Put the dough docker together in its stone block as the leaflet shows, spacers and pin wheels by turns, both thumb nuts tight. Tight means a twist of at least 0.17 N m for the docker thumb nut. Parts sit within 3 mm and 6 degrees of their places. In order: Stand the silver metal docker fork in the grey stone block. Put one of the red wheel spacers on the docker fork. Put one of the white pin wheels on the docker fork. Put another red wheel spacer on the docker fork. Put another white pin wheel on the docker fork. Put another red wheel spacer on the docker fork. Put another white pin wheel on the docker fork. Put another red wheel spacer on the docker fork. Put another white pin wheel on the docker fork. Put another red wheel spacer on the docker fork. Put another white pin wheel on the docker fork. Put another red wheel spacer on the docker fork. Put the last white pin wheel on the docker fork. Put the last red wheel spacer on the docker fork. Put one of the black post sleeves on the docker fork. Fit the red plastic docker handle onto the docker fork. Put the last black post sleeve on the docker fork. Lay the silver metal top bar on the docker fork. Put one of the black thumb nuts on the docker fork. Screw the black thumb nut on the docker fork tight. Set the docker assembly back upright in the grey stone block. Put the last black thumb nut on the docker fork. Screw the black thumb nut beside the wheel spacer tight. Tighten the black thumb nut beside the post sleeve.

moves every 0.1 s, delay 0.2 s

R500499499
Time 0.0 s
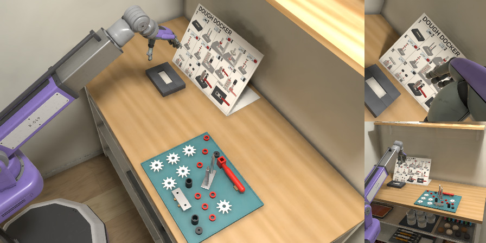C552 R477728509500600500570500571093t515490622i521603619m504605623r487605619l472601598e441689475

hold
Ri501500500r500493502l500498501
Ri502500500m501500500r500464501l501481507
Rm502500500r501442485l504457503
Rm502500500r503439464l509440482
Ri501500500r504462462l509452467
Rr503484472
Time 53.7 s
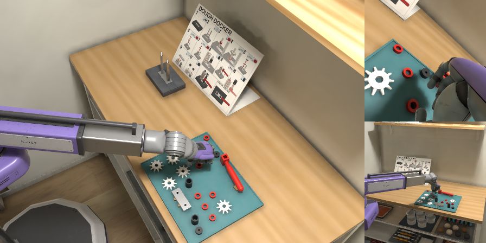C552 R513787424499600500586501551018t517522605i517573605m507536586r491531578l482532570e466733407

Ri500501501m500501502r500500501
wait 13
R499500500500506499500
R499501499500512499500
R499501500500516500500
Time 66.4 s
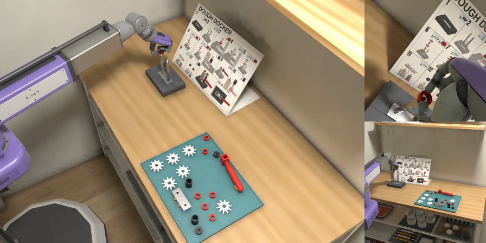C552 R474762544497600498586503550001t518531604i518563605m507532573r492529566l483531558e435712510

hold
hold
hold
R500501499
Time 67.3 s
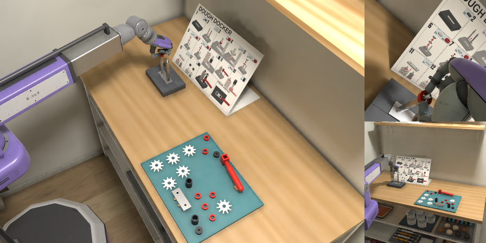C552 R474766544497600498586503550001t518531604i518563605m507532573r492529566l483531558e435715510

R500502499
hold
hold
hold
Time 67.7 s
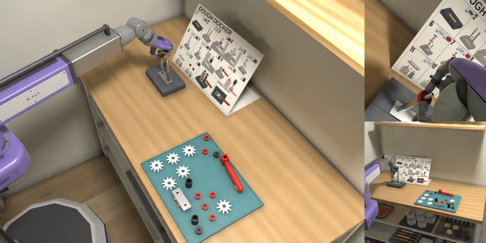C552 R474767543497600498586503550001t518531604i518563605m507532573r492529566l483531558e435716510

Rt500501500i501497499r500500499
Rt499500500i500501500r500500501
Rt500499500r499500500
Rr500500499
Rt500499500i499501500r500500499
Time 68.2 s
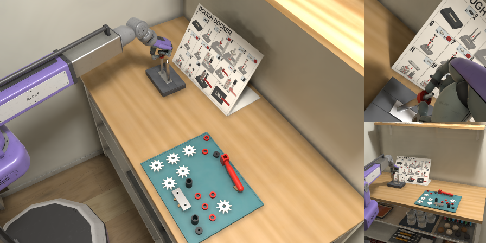C552 R474767543497600498586503550002t518531605i518564605m507532573r493529566l483531558e435716509

Rt500498500i500501500
Rt499494500i499505500m500500501r499500500l500500501
Rt499492500i499508500m500501503r499500504l499501504
Rt499495500i499506500m500502509r499501507l499500505
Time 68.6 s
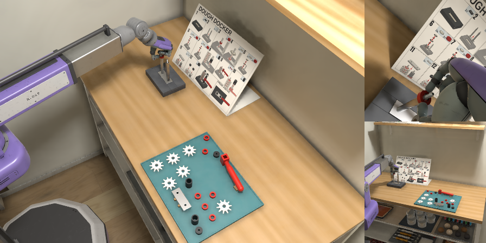C552 R474767543497600498586503550005t518529604i518566605m507532573r493529566l483531559e435716509

Rt500498500m500502510r500501507l500499507
Rm500503509r500502507l500501507
Rm500502506l500502507
Rl500502504
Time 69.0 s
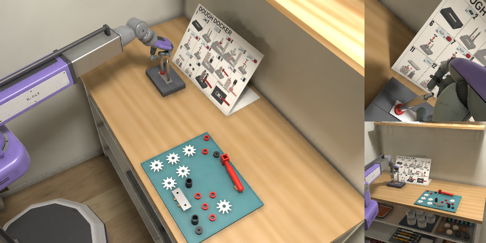C552 R474767543497600498586503550015t517523604i517572605m507534582r492530574l482530565e435716509

hold
Rl500500501
hold
Rm499501501l500500501
R500497499t500499500i500502500
R499491499t499496502i499505500
R499483499t499495502i499506500
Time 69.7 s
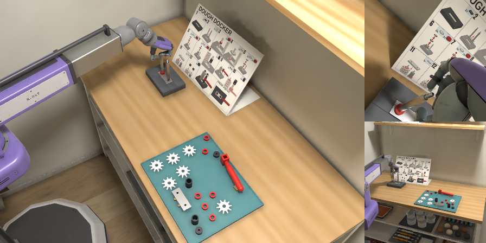C552 R474767543497600498586503550016t517523604i517573605m506536586r492532578l482532570e435716509

R499478498
R500477495500499500500
R501482486501498500500t500499500
R502488475501497500500
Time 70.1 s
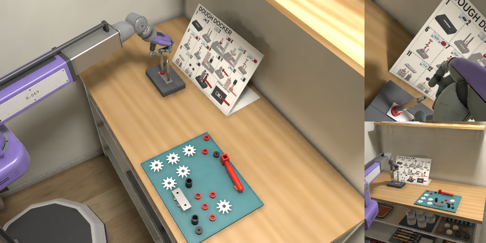C552 R474761543497600498586503550024t516518606i516579605m506536587r492532578l482532570e435712509

R503493463501496499500
R504496454501494498500
R505499449501493499500
R505502448500493499500
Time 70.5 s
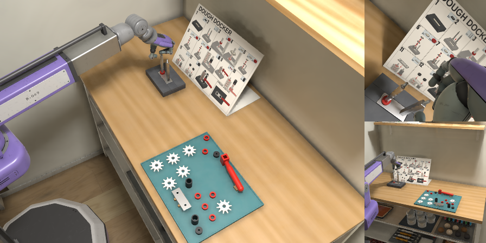C552 R475756532499600499584502554025t516517606i516579605m506536587r492532578l482532570e435707500

R505506449500492500500
R505510450500491500500
R506513450500491500500
R506513451500491500500
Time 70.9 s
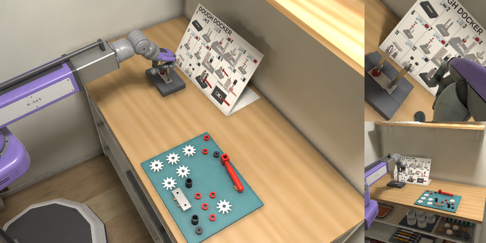C552 R478758512500600500577500564025t516517606i516579605m506536587r492532578l482532570e437709480

R506512450500491500500
R506511450499491500500
R504511451499491500500
R503511451500491500500
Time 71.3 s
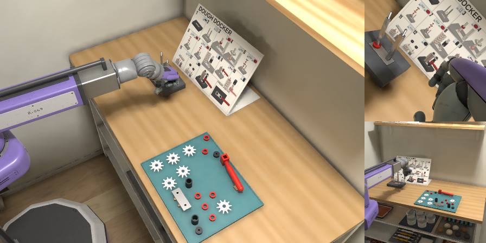C552 R481764492500600500568500573025t516517606i516579605m506536587r492532578l482532570e441713461

R502512450500491500500
R503512451500491500500
R505513451499491501500
R506514451499491501500
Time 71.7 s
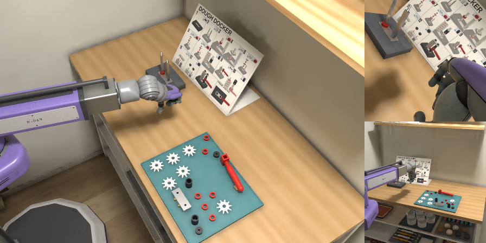C552 R482769472501600500558500581025t516517606i516579605m506536587r492532578l482532570e444718443

R507514450499491500500
R506514451500491500500
R506513454500492500500
R505514459499493501500
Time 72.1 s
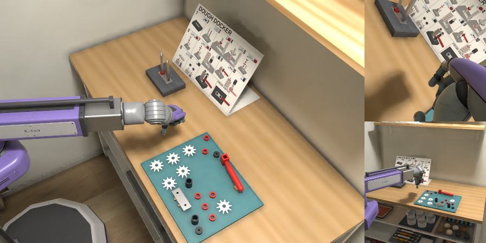C552 R485774452501600500547500588025t516517606i516579605m506536587r492532578l482532570e450722425

R504516467499496501500
R502518474499498500500
R501520481
R500520485
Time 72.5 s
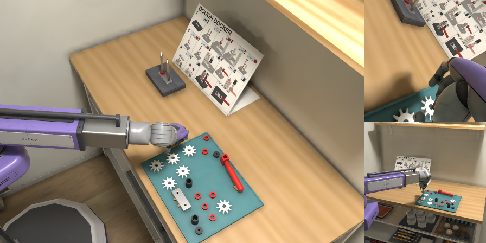C552 R488781436500600500540500592025t516517606i516579605m506536587r492532578l482532570e455727411

R500517491
R500515496
R500514499
R500513500
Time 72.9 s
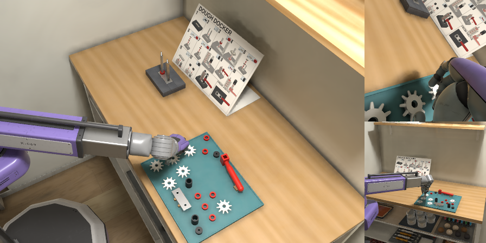C552 R488789431500600500539500592025t516517606i516579605m506536587r492532578l482532570e456734405

R500508500
hold
hold
hold
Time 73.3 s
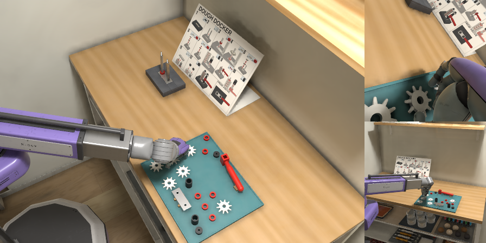C552 R488793431500600499540501592025t516517606i516579605m506536587r492532578l482532570e456738405

hold
R500500501
hold
hold
R499499500
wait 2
R499502500
R498505499
R498507499
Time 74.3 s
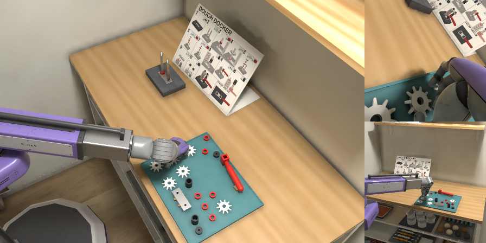C552 R488793431500600499540501592025t516517606i516579605m506536587r492532578l482532570e456739406

R499507499
R499507500
R499506500
hold
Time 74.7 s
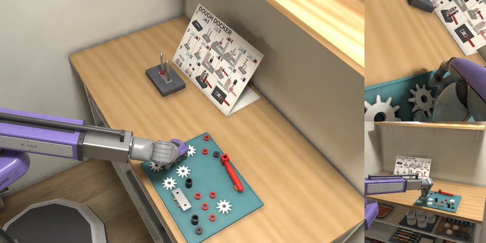C552 R488796431500600499540500592025t516517606i516579605m506536587r492532578l482532570e456741405

R500502500
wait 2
Rt500503499i500497500
Rt501504498i501495500
Rt501504498
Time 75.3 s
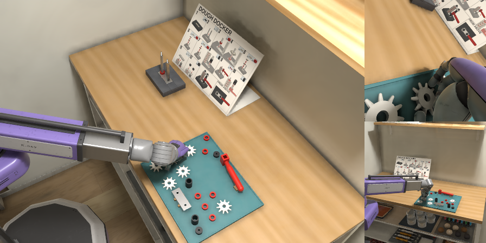C552 R488797431500600499540501592025t516518606i516579605m506536587r492532578l482532570e456742405

Rt501504498i501495500
R499501499t500505499i500495500
Rt500505500
Ri500495500
